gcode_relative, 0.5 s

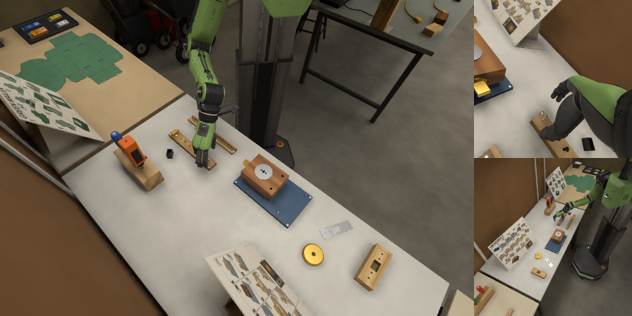R 408 -304 77, 0 0 -100, 88 -47 0, 70, tips 15 6 125, 24 92 126, 7 92 125, -10 40 66. Base. Camera 901 -270 806, -54 8 -84, 13 99 1

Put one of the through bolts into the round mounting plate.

G91 G1 X-0.1 Y-0.5 Z-10.7 A0.0 B0.1 C0.9 S27.7
M100 (thumb) -0.1 17.4 0.0
M100 (index) 0.0 -20.8 0.2
M100 (middle) 0.0 -19.0 0.1
